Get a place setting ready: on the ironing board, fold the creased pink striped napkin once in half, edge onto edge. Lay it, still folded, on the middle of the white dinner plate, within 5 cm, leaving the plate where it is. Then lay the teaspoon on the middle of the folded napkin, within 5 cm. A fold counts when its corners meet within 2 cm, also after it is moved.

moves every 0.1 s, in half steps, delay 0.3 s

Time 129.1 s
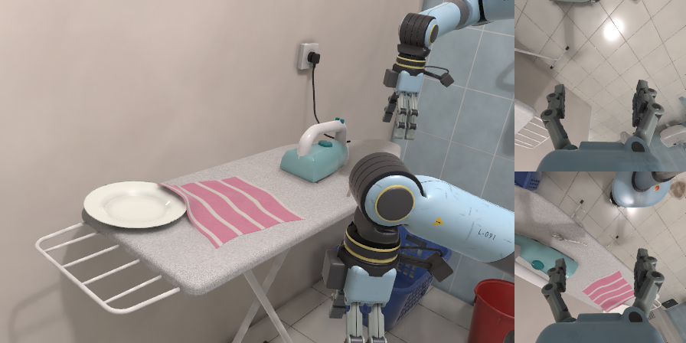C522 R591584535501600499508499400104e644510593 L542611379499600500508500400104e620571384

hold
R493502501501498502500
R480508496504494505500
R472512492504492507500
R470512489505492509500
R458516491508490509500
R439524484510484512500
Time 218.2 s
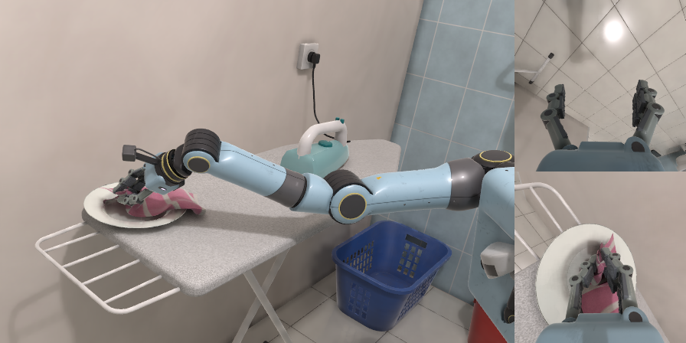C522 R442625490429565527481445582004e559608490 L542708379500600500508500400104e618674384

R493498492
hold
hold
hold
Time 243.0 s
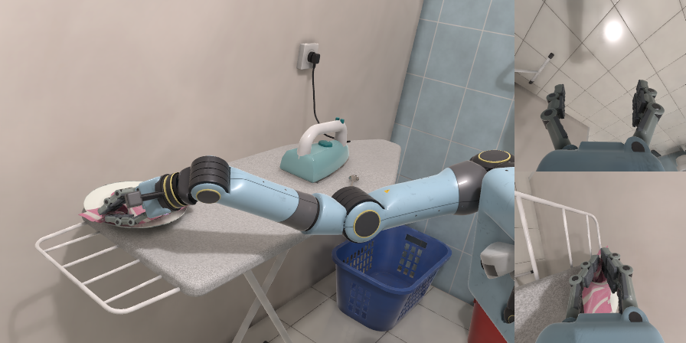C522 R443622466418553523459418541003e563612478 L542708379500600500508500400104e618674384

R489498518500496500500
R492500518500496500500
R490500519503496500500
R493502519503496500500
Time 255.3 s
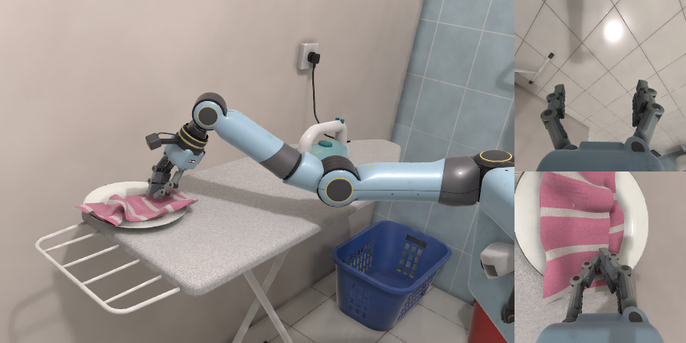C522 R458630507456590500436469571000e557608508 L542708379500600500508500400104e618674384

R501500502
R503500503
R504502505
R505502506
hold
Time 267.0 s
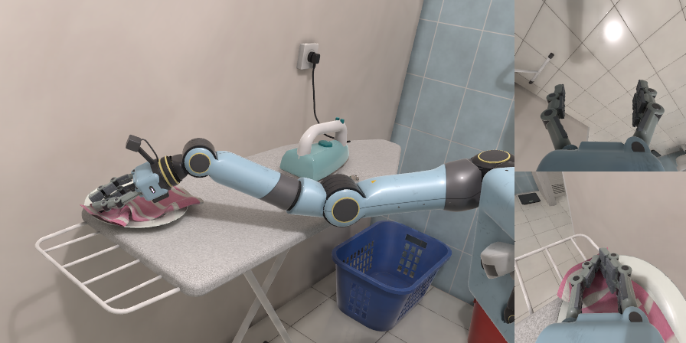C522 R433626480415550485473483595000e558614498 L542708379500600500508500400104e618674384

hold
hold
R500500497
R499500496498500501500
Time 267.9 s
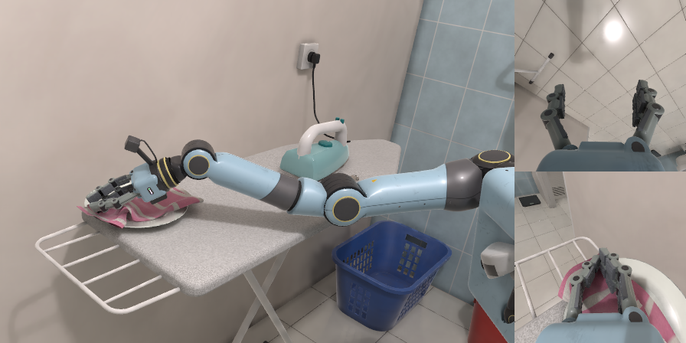C522 R432626478414549485473483595000e558613497 L542708379500600500508500400104e618674384

R499498493
R499498493
R498496494
R498496494498500501500
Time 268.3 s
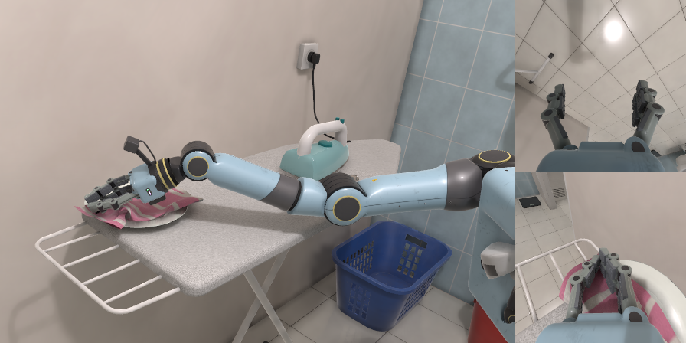C522 R432625477414548485474483595000e558613496 L542708379500600500508500400104e618674384

hold
R500498497
hold
hold
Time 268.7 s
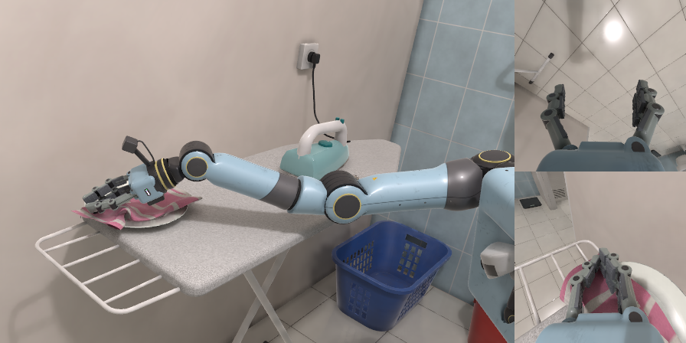C522 R431625476413547484474483595000e558612496 L542708379500600500508500400104e618674384

R502498499
hold
hold
hold
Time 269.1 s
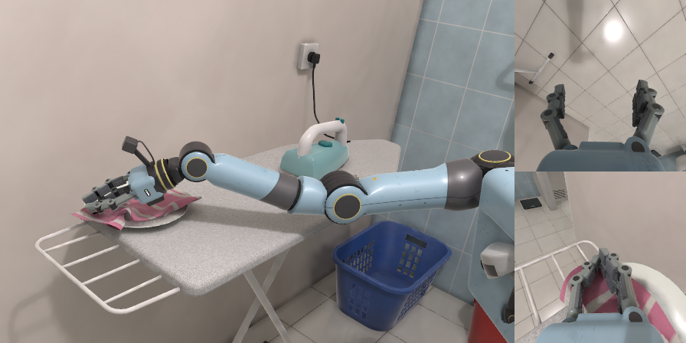C522 R431625476413547484474483595000e558612495 L542708379500600500508500400104e618674384

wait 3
R503500500
hold
R503502500
hold
R503502500
R500498500
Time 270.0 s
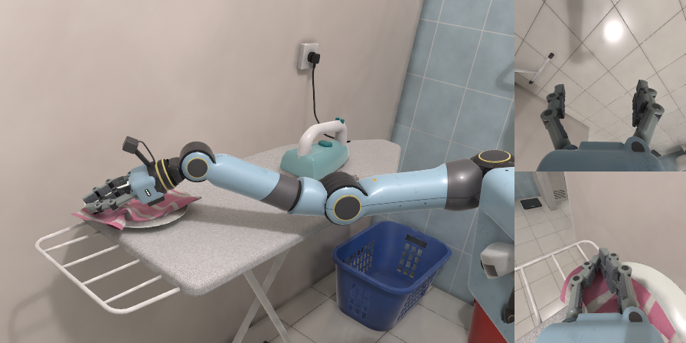C522 R431625476413547484474483595000e558612495 L542708379500600500508500400104e618674384

hold
hold
hold
hold
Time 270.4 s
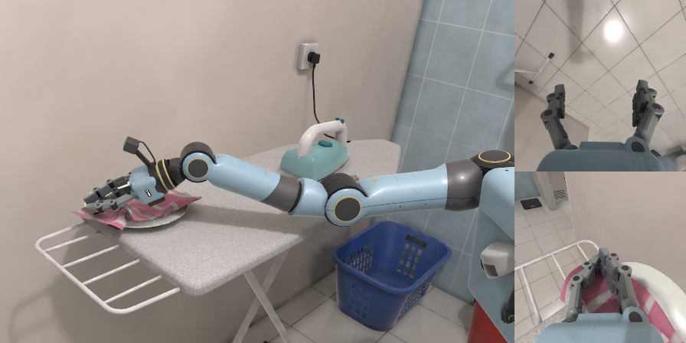C522 R431625476413547484474483595000e558612495 L542708379500600500508500400104e618674384

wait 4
R500500500
R501502502
R504502499
R507502499
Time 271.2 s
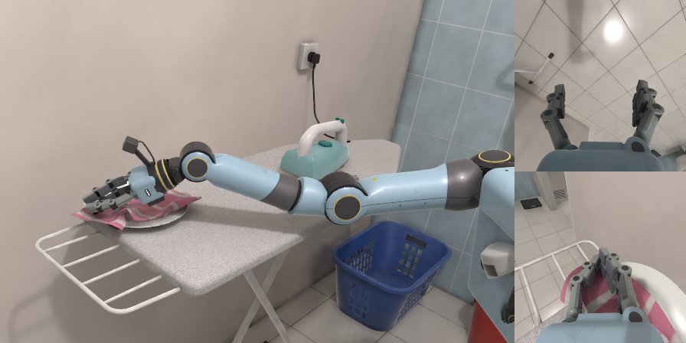C522 R431625476413547484474483595000e558612495 L542708379500600500508500400104e618674384

R507502499
R507502499
R507502499
R507502499
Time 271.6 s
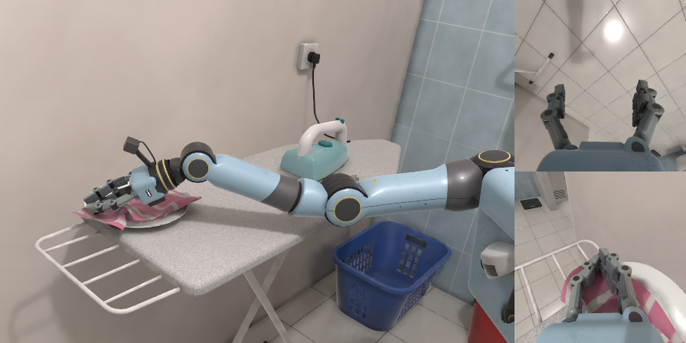C522 R432625476413547485474483595000e559614495 L542708379500600500508500400104e618674384

R507502499
R507502499
R509502498
R507502499
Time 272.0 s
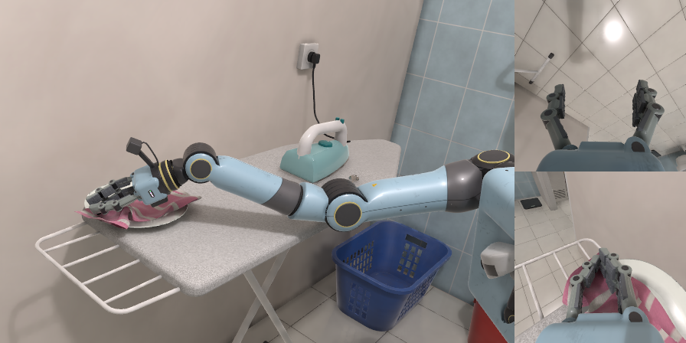C522 R433625476413547485474483595000e559617495 L542708379500600500508500400104e618674384

R507502499
R507502499
hold
hold
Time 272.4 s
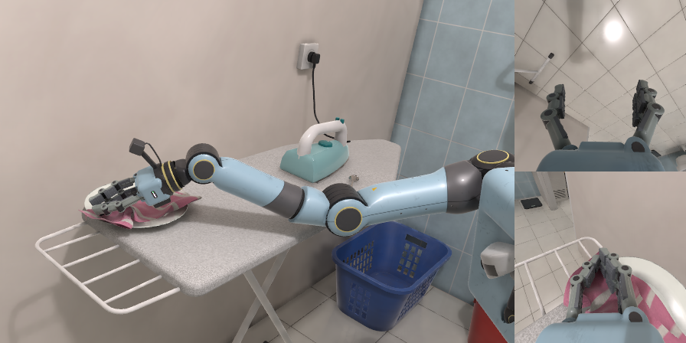C522 R435625476413547484474483595000e560619495 L542708379500600500508500400104e618674384

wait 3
R503500500502500499500
R504502499502500496500
R507502499500500494500
R507502499500500494500
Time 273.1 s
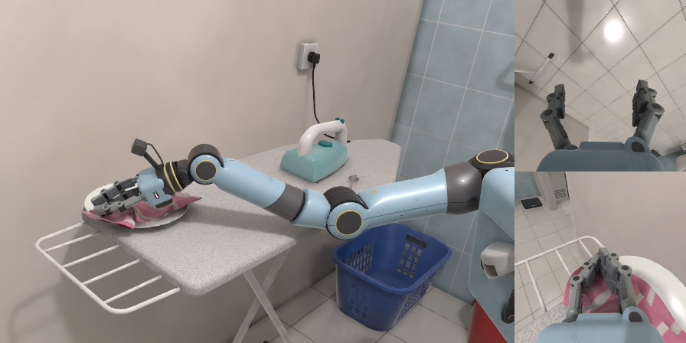C522 R435625476413547484474483595000e561620495 L542708379500600500508500400104e618674384

R506502500500500494500
R504502499502500493500
R506502500502500493500
R506502500502500493500
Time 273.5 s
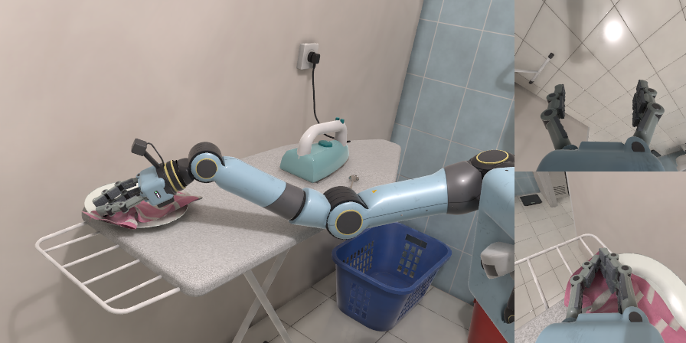C522 R437626475415550485473483595000e560620495 L542708379500600500508500400104e618674384

R506502500500500494500
R506500500500500494500
R507500499500500494500
R506500498500500494500
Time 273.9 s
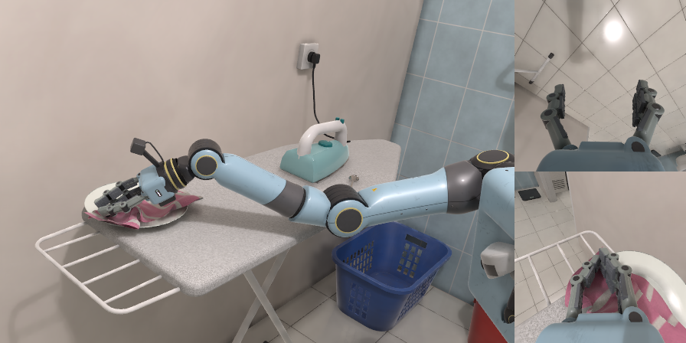C522 R438626476417554486473483595000e560618495 L542708379500600500508500400104e618674384

R504500499
R503500500500500497500
hold
R500500500
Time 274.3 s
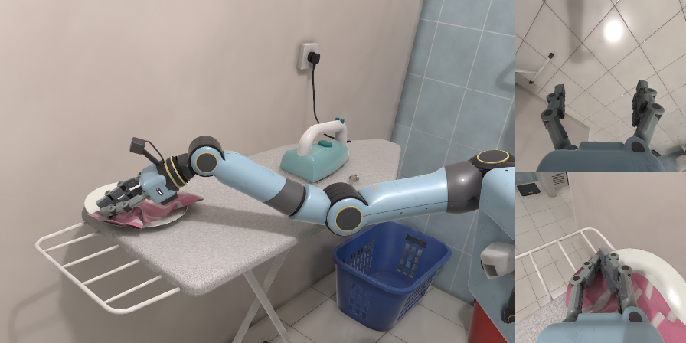C522 R439626475419557486472484595000e560618494 L542708379500600500508500400104e618674384

hold
hold
R501500502
R504502505500500497500
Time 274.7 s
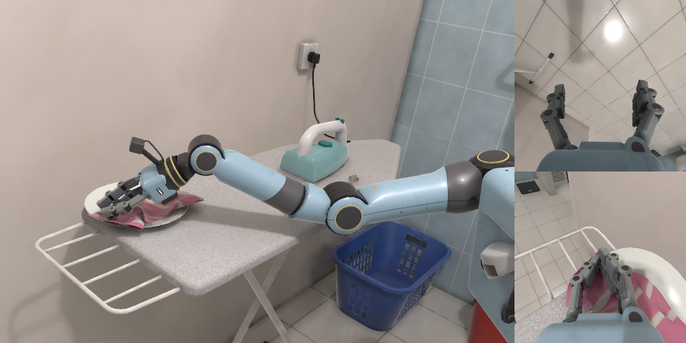C522 R439626475420558486472484595000e560617494 L542708379500600500508500400104e618674384

R505502506500500494500
R505502506
R504502505502500496500
R504502505502500496500
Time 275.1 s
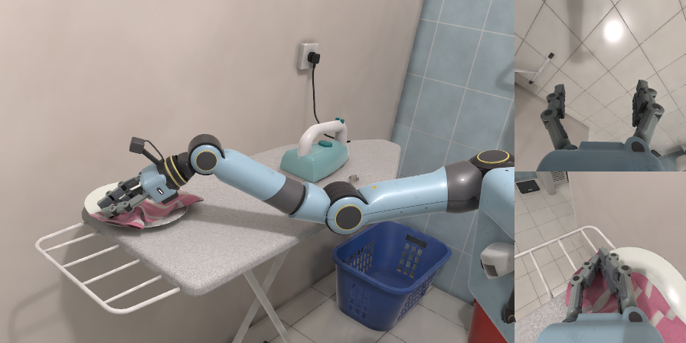C522 R439626476421559486471485595000e560617495 L542708379500600500508500400104e618674384

R504502505500500494500
R502502506
R501502504500500497500
R501500502
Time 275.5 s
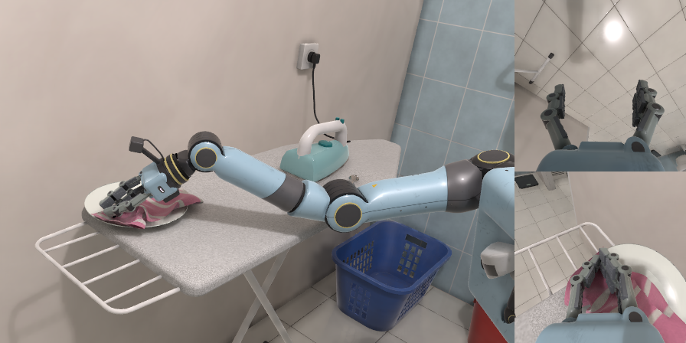C522 R440627477423562486471485595000e559616495 L542708379500600500508500400104e618674384

hold
hold
hold
R502496499
